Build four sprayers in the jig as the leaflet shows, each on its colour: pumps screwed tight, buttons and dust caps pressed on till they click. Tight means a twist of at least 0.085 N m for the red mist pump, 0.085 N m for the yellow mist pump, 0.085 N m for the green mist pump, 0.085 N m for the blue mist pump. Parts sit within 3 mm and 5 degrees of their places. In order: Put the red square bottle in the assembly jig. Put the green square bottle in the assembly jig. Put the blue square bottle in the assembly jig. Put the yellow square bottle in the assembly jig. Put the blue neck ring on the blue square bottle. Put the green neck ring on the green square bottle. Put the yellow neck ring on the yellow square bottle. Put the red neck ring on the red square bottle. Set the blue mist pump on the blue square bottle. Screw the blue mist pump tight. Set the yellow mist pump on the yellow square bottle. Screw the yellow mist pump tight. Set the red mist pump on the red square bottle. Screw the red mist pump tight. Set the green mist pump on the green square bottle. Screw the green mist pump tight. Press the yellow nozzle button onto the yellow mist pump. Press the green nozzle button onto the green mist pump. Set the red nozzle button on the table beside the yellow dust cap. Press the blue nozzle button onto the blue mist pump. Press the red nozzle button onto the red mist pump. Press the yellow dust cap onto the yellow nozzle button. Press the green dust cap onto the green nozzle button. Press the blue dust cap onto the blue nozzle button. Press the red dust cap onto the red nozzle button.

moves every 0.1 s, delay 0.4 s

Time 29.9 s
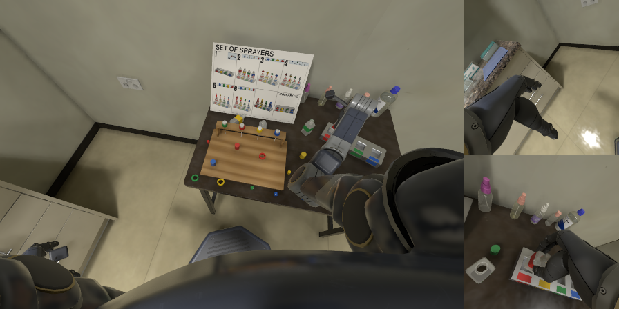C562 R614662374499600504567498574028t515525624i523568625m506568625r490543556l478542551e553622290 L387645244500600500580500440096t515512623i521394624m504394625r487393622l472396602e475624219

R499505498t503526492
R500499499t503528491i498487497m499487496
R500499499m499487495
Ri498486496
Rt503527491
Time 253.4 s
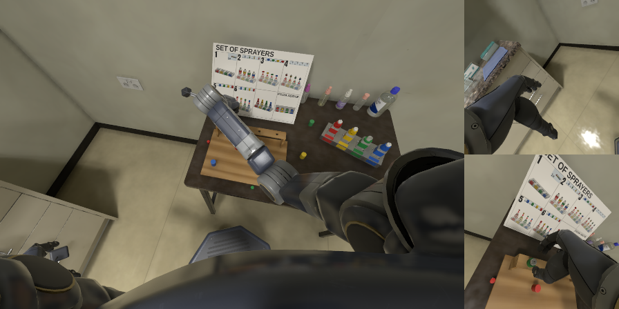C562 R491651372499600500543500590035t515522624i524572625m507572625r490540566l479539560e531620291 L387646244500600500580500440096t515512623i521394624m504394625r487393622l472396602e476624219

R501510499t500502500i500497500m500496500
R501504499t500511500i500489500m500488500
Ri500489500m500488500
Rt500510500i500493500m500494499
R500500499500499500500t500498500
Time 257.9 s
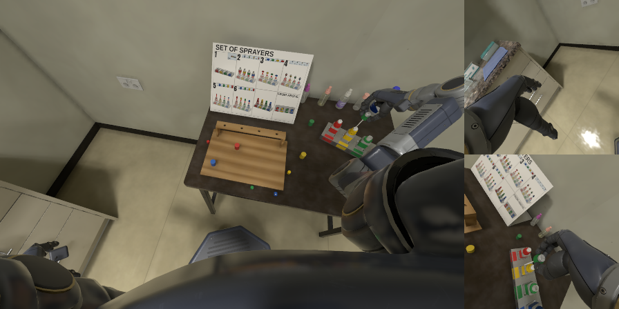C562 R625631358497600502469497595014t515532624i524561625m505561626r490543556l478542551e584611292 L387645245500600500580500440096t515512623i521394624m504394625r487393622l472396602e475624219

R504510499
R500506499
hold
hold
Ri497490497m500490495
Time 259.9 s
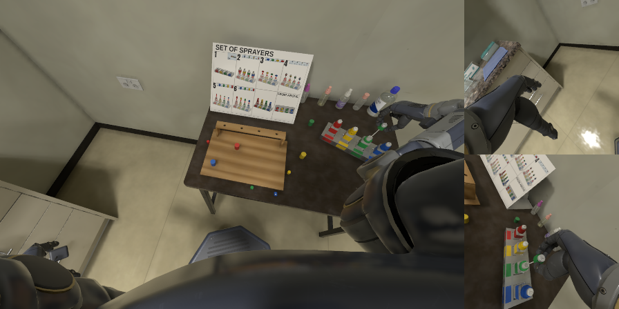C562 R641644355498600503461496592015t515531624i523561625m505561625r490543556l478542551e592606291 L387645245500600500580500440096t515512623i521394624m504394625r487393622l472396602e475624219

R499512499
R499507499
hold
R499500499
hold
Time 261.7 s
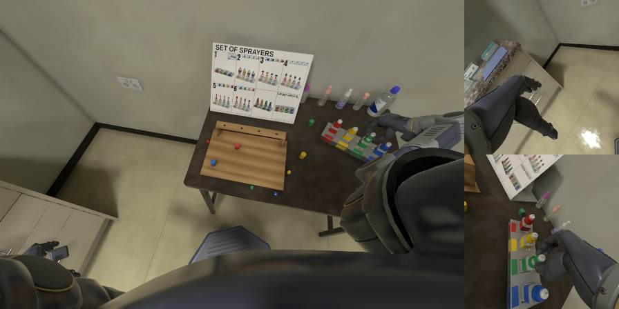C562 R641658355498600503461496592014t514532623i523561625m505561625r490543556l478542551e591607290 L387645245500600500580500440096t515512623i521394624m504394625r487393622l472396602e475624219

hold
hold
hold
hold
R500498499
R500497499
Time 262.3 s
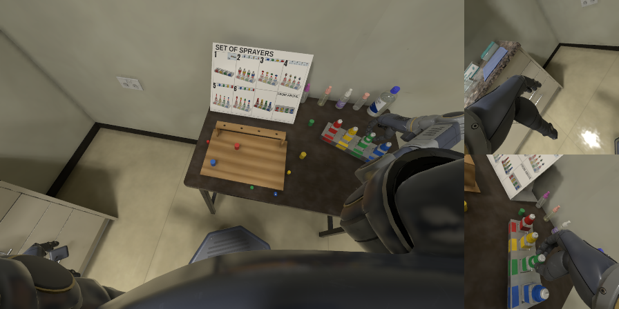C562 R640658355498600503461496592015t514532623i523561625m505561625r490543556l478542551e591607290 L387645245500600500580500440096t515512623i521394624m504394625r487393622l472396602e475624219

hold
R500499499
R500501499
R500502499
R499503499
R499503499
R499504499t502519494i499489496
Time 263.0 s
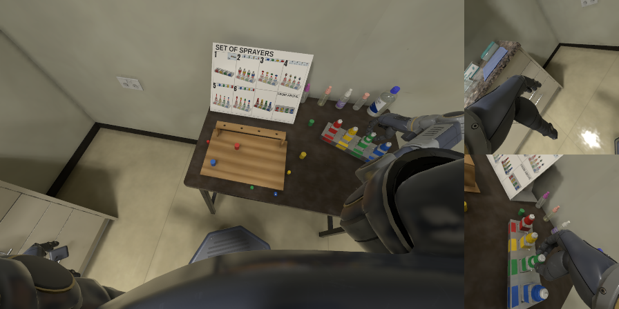C562 R641658355498600503461496592015t514532623i523561625m505561625r490543556l478542551e591607290 L387645245500600500580500440096t515512623i521394624m504394625r487393622l472396602e475624219

R499504499
R499499499
hold
hold
hold
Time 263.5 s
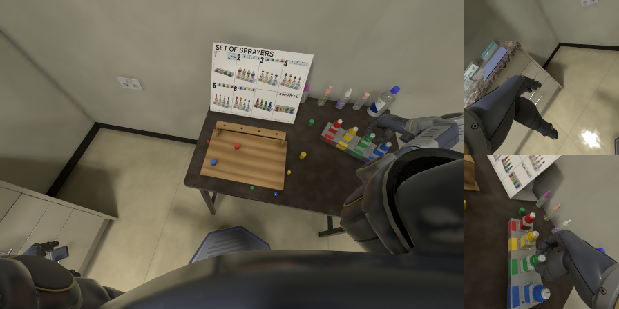C562 R641660356498600503461496592014t514531624i523561625m505561625r490543556l478542551e592607290 L387645245500600500580500440096t515512623i521394624m504394625r487393622l472396602e475624219

hold
hold
R499500499500517500500
R499500499500535500500
R498500498500544500500
R498501499500547500500t504520493
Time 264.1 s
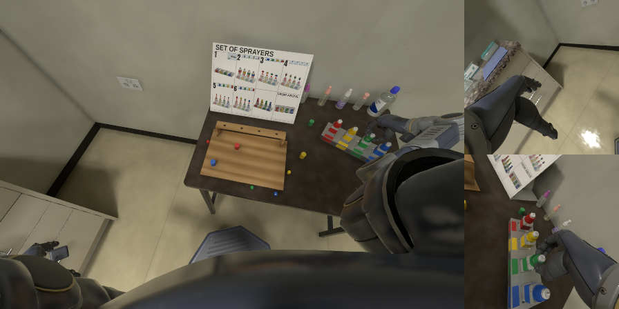C562 R641659356498600503461496592014t514531624i524560625m506561625r490543556l478542551e592607290 L387645245500600500580500440096t515512623i521394624m504394625r487393622l472396602e475624219

R498500499500548500500
R499500499500547500500
R499500500500546499500e472507502
R499500500500545499500
R499501500500545500500
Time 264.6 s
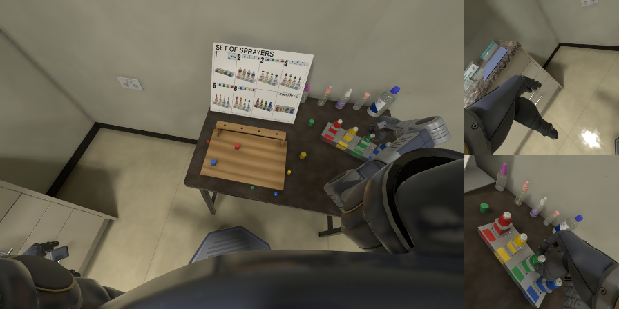C562 R641660355500600503539497592014t513531624i524560625m506561625r490543556l478542551e572622284 L387645245500600500580500440096t515512623i521394624m504394625r487393622l472396602e475624219

R499501500500546500500
R499500500499547500500
R499500500499548500500
R499501500499548499500
R499501500499544499500
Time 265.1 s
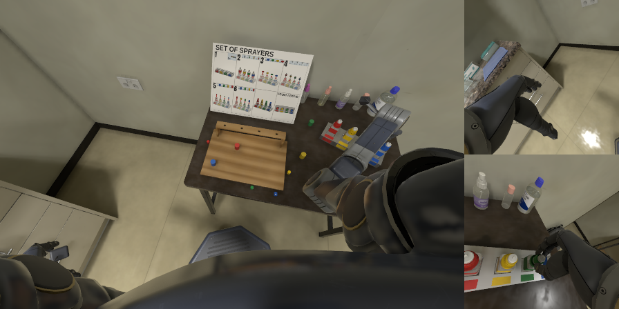C562 R641660356503600503595497530014t514531624i524560625m506561625r490543556l478542551e562622289 L387645245500600500580500440096t515512623i521394624m504394625r487393622l472396602e476624219

R499500499500539500500
R499500499500526500500
hold
R499500499500502501500
hold
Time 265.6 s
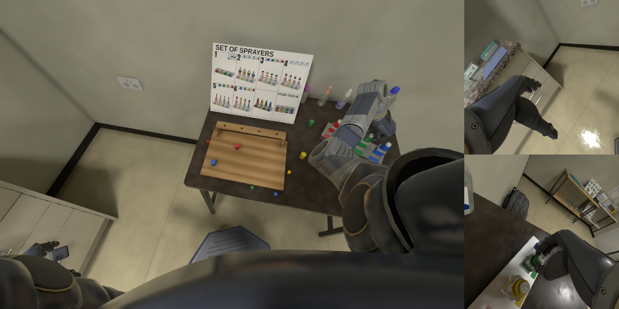C562 R641660356504600499586496449014t514531624i524560625m506561625r490543556l478542551e568607307 L387645245500600500580500440096t515512623i521394624m504394625r487393622l472396602e476624219

Rt504517495i498491497m500492497
Rt502507498i499496499m500497499
Rt500499500i500501500m500501500
R500501499500499500500t499498500i500502500m500502500
R500501499500498500500t499497500i500503500m500503500
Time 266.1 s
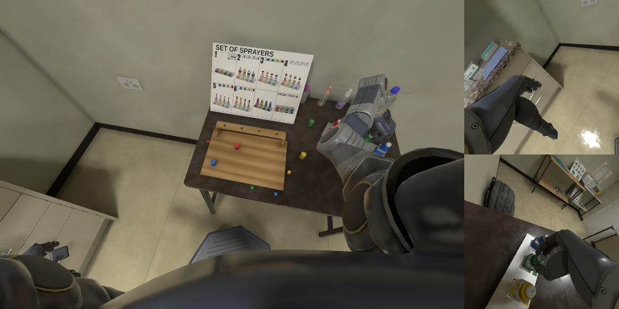C562 R641660356504600499581496442014t514531624i524560625m506561625r490543556l478542551e570604309 L387645245500600500580500440096t515512623i521394624m504394625r487393622l472396602e476624219

R500500499500486500500t500496500i500504500m500504500
R499499499500470501500t501494500i500507500m500508500r500499504l501498502
R499498498501459501500t501496500m500506500l500499503
R499497498501454501500m501504500r500498507l501498506
R500498498500452500500i500502500l500499504
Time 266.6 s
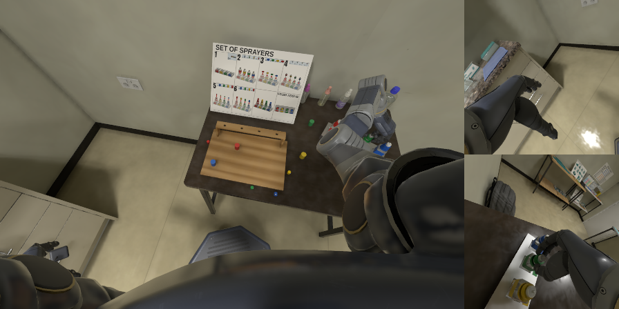C562 R641660356504600499586496450022t514527624i524564625m506564625r490543556l478542551e568607307 L387645244500600500580500440096t515512623i521394624m504394625r487393622l472396602e475624219

R501498498500452500500r500500503
R501498498501452501500r500500502l500500502e511513472
R501498499501451501500r500500502e526508470
R500499498500450501500e533501475
R500500497500451501500l500500501
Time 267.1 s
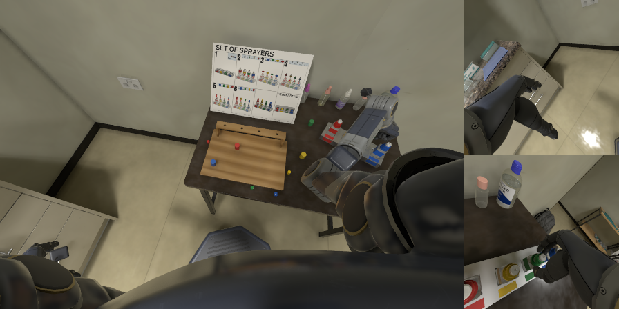C562 R641660356501600501595498532032t514523624i524570625m506570625r490541563l478540556e562621290 L387645245500600500580500440096t515512623i521394624m504394625r487393622l472396602e476624219

R501500498500452501500r500499501l500500501
R501499499500451501500
R501498499500457501500t501505500i500495500m500494500l501499501
R500498498500476501500t501511500i500489500m500489500
Rt501506500i500494500m500495500
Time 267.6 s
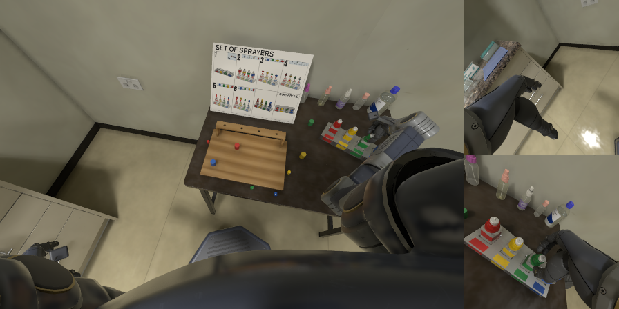C562 R640660356500600500530500595032t514523624i524570625m507570625r490541565l478540558e577621281 L387645245500600500580500440096t515512623i521394624m504394625r487393622l472396602e475624219

Rt501506499i499498499m500498499r500500499
Rt501512496i499496498m499495497r500500497l500500498
R500499499500501500500t501517494i499493497m499491496
R500500500500507500500t501515495i499492498r500500497l501500497
R499500499500526500500i499492498r500500497l501501497
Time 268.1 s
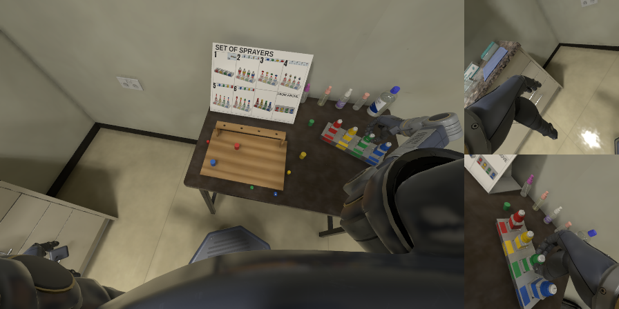C562 R640660355499600500490500600019t515530624i524563625m507564625r490540566l479539559e586614284 L387645245500600500580500440096t515512623i521394624m504394625r487393622l472396602e475624219

R499499499500542500500t501515496i499492498m500491497r500500497
R498498499500547499500t501516495i499491498r500500497l500500498
R498499499500548499500m500491496r500500497l500500498
R499499499500548500500t502518494i498491497m500489496l500500498
R500499499500548500500r500501498l500501498
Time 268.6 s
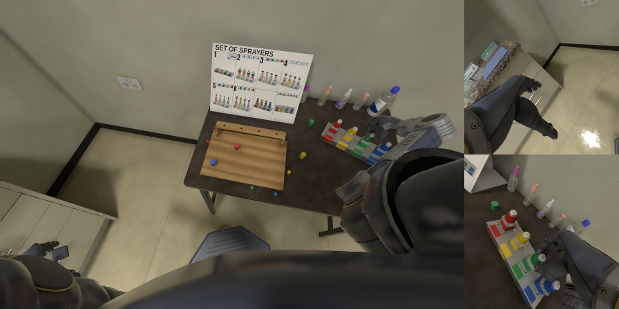C562 R641660355498600500526501597015t515532623i524562625m506563625r490540561l479540555e578620282 L387645245500600500580500440096t515512623i521394624m504394625r487393622l472396602e475624219

R500499500499548499500
R499499500499549499500
R499499500499550500500m499490496r499501499l500501499
R499499500500550500500e510476535
R499499500499548500500
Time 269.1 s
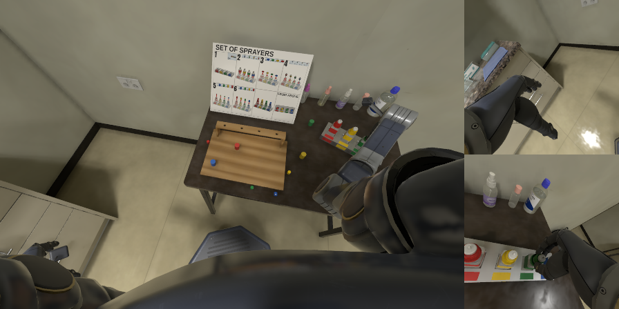C562 R641660355499600501592501538015t514532624i524561625m507562625r491540558l479540553e568622285 L387645245500600500580500440096t515512623i521394624m504394625r487393622l472396602e475624219

R499499499499545500500t502516495i499493498m500492497r500501499l500501499
R499498499499530500500t501507498i500497499m500496499l500500499
Rt500499500i500501500m500501500r500500501l500499500
Rt500498500i500502500m500502500r500499501l500499501
R499498499500498500500t500497500i500503500m500503500
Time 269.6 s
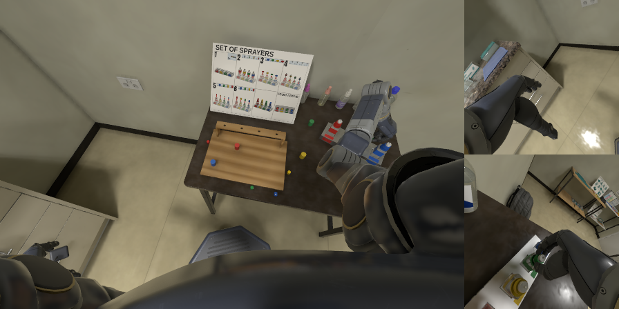C562 R641660355501600502587500450015t514532624i523561625m506562625r490541557l478541552e572609303 L387645245500600500580500440096t515512623i521394624m504394625r487393622l472396602e475624219

R499498499500484500500t500496500i500504500m500504500
R499499499500467500500t501495500i500506500m500505500r500500502l501499502
R499499498500457500500t501495500r500500504l501498503
R500499498500452500500r500499503l501499505
R500499498500450500500m500501500r500500502
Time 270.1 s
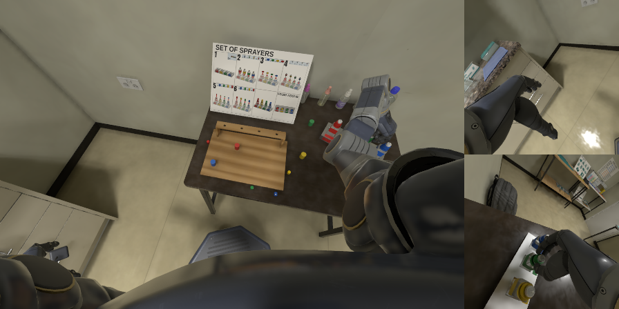C562 R641660355500600501587500450022t514528624i524565625m506566625r490541558l478541552e572608303 L387645244500600500580500440096t515512623i521394624m504394625r487393622l472396602e475624219

R500499498501450500500r500500502l500500503
R500499499501451500500r500500502
R500499499500452500500r500500502l500500502
R500499499500452500500r500500502
R501499499501452501500r500500502
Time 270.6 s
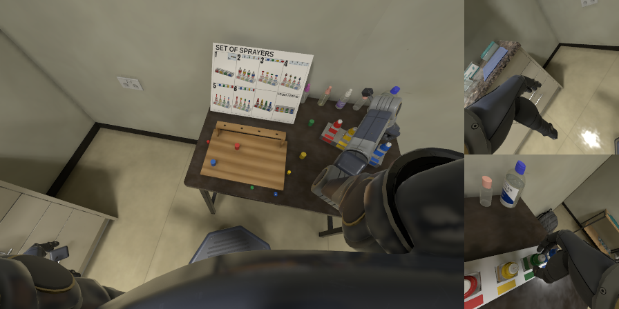C562 R641660355499600500593501537031t515524624i524570625m506570625r490540562l479539557e568622285 L387645245500600500580500440096t515512623i521394624m504394625r487393622l472396602e476624219

R501499499501452501500r500500502
R500499499501451501500r500500502
R500499499501460501500t500506500i500495500m500493500
R500498498501480501500t500511500i500490500m500489500
hold
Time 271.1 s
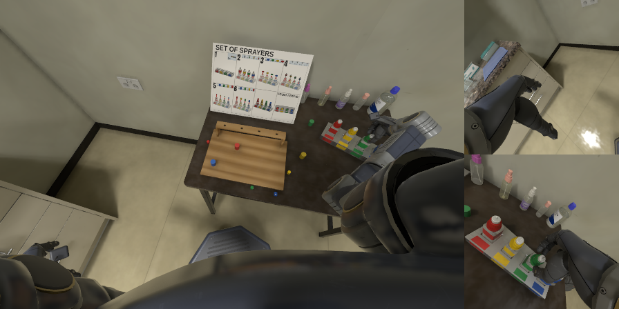C562 R641660355499600499527501596031t515523624i524570625m506570625r490540565l478539559e578620282 L387645245500600500580500440096t515512623i521394624m504394625r487393622l472396602e475624219

Rt500504499i499499500m500498499r500500499
R499499499500501500500t501510497i499498499m500497498r500500497l501500498
Rt502517494i499495498m500494496
R500499499500501500500i499493498m499492497r500500497l501501497
Rt501516495i499491497m499490496r500500497
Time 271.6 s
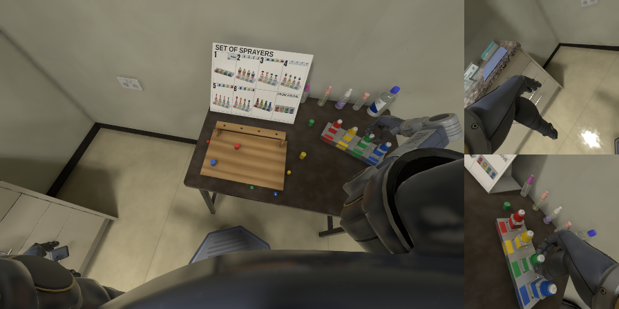C562 R641660355499600500490500600017t515530625i524562625m506562626r490540566l478539559e586614284 L387645245500600500580500440096t515512623i521394624m504394625r487393622l472396602e475624219

R499499499l500500498
Rt501516495i499491497r500500497l500500498
Rt501517494r500500497l500500498
R499499499500510500500t502518494l500501498
R499499498500529500500r500501497l500501498
R499499498500543500500i498491497l500501498
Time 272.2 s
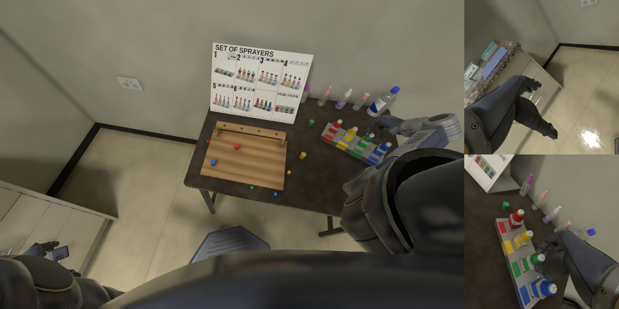C562 R641660355499600500491500600015t515532623i524563625m506562625r490540561l479540555e585614284 L387645245500600500580500440096t515512623i521394624m504394625r487393622l472396602e475624219

R498498499500548500500
R498498499500548500500
R499499499500547499500r499501499l500501499
R500499500499548499500e489501509
R500499500499549500500
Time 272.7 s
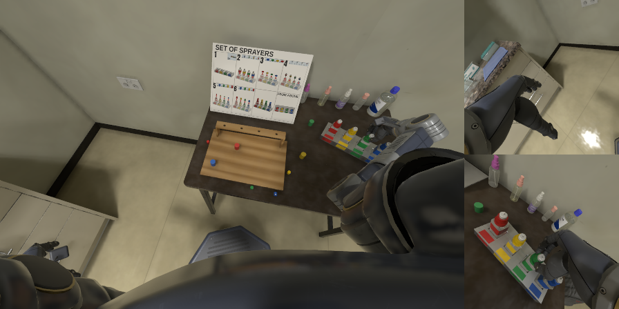C562 R641660355498600500547501588015t515533623i524562625m506562625r490541557l478541552e574622281 L387645245500600500580500440096t515512623i521394624m504394625r487393622l472396602e475624219

R500499499500549500500t502518494r500502499
R499499500500550499500
R499499500499550500500
R499498500499548500500
R499498500499542500500t502513496i499493498m500493497
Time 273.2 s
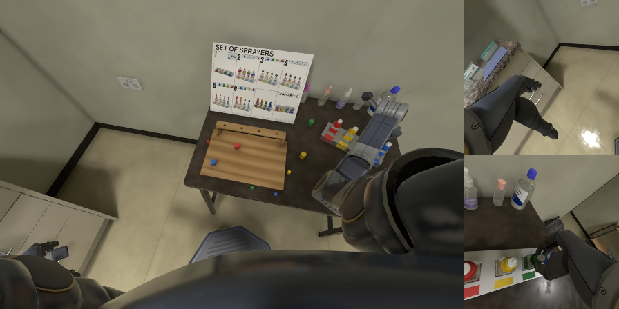C562 R641660355499600502599501517015t515533623i524563625m506562625r490542556l478542551e568621288 L387645245500600500580500440096t515512623i521394624m504394625r487393622l472396602e475624219

R499498500499525500500t501505499i499498499m500498499
Rt500499500i500501500m500501500
Rt500498500i500502500m500502500
R499498498500497500500t500497500i500503500m500503500
R499499499500481500500t500496500i500504500m500504500
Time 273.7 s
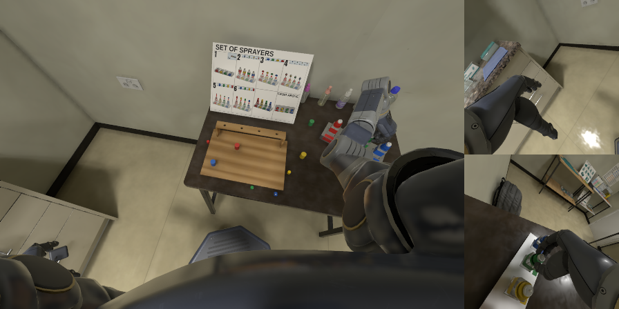C562 R640660355501600501582500443015t514532624i524563625m506562625r490543556l478542551e573606305 L387645244500600500580500440096t515512623i521394624m504394625r487393622l472396602e475624219

R499500499500464501500t501494500i500506500m500506500r500498504l501498503
R499499498500455500500i500504500l500499503
R500498498500452500500m501503500r500498507l500499504
R500499498500450500500i500501501l500499502
R500499499501450500500r500500502l501497504
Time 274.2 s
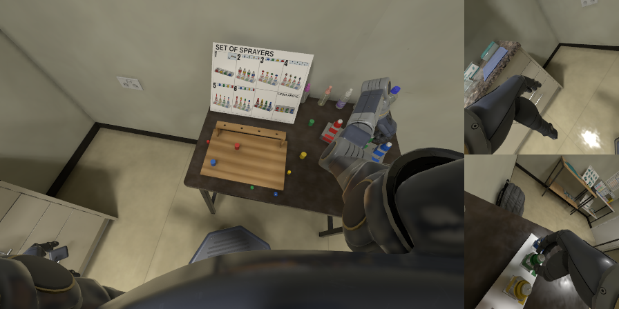C562 R640660355500600501595501467026t514527624i524568625m506567625r490543556l478542551e570613299 L387645244500600500580500440096t515512623i521394624m504394625r487393622l472396602e475624219

R500500499501451500500t500499501r500500502l501498503e508507477
R501500499501452500500r500500502l501499503
R501499498501453500500
R500499499501452500500r500500502e526492496
R500499499500451501500l500501501
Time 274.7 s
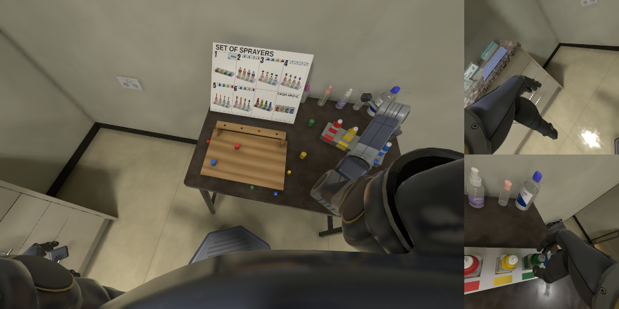C562 R640660355499600500582501557032t515524624i524571626m507570625r490541563l479538557e569623283 L387645245500600500580500440096t515512623i521394624m504394625r487393622l472396602e475624219

R501499498500451501500t500502500i500498500r500499501
R501498499501464501500t500511500i500490500m500492501
R500498499501484501500t500504499i499498499m500499500
R499499498t501511498i499495499m500495499r500500498l500500499
R498499498500501500500t500505500i500495500m500494500r500500501l500499500
